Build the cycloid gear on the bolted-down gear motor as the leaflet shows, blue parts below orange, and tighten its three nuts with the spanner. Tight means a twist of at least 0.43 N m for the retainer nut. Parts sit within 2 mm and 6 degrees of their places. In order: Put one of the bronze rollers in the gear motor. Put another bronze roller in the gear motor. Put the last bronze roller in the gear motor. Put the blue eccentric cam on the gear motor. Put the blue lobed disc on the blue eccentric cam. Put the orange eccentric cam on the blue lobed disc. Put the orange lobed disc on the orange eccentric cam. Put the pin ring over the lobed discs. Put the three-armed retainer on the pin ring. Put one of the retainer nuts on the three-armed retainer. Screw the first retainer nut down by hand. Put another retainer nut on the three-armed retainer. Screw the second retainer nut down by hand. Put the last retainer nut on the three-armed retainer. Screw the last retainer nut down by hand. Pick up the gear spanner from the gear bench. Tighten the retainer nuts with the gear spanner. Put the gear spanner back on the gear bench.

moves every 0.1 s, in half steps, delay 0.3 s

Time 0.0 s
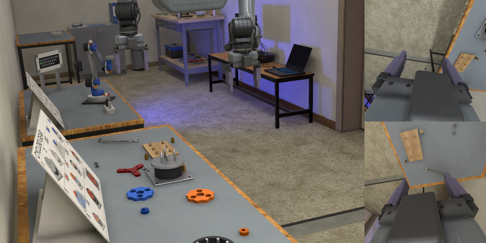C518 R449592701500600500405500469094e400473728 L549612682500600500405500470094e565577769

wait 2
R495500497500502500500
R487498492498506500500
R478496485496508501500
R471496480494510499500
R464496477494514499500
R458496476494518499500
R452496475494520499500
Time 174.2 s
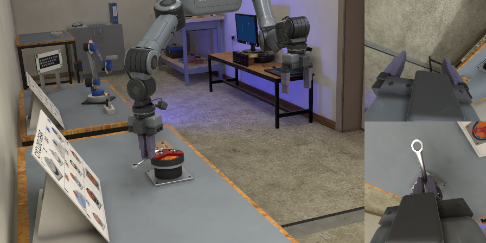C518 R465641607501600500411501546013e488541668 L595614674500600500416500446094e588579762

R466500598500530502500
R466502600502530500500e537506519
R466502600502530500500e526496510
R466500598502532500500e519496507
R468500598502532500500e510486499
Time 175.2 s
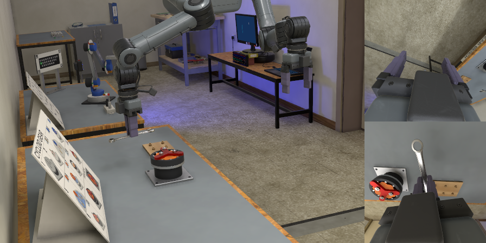C518 R448640660501600499450501587013e513541676 L595614674500600500416500446094e588579762

R468500598500530500500e469516492
R466500598500530500500e450502479
R466500598502530500500e438500477
R468498598502530500500
R470500599502530500500e438542503
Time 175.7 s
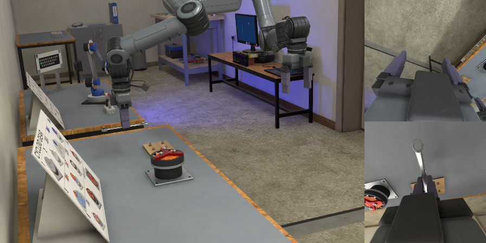C518 R439641688500600499478501597013e507546675 L595614674500600500416500446094e588579762

R468502600500530500500e428548508
R467508596500532500500
R468520587500534500500
R478550568500524500500
R486580542
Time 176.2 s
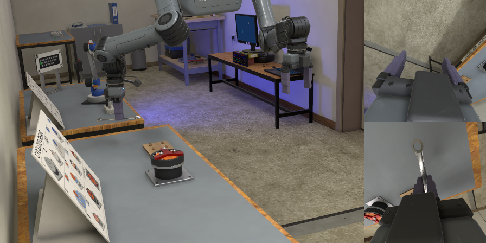C518 R430641716500600499507501600013e489553673 L595614675500600500416500446094e588579762

R495590519
R499584504e532546540
R502566498e543546542
R504548499500500500517e538536537
R502526498e526524527
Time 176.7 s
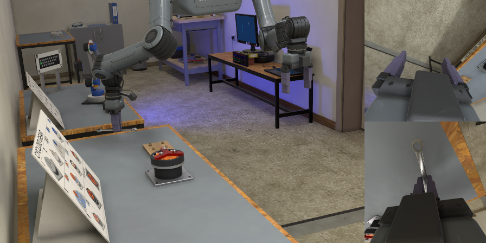C518 R425659729500600499521500598013e477565681 L595614674500600500416500446094e588579762

Re519514517
R500502500
hold
R500500500
hold
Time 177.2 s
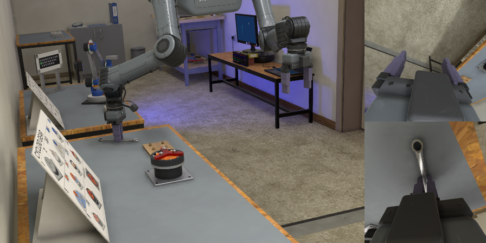C518 R425668729500600499521500598013e486574690 L595614674500600500416500446094e588579762

hold
R500480500e511504508
R500458500e513504508
R500446500e502498498
R500442498e488492488
R498444498e476480473
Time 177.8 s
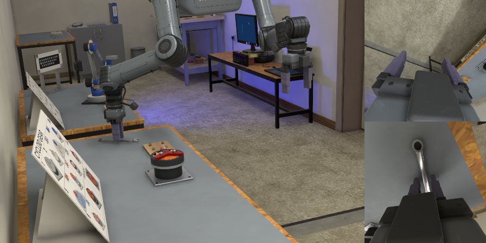C518 R425665729500600500521500598030e487575691 L595614674500600500416500446094e588579762

R500454498e469472466
R502476500e478480477
hold
R500500502
hold
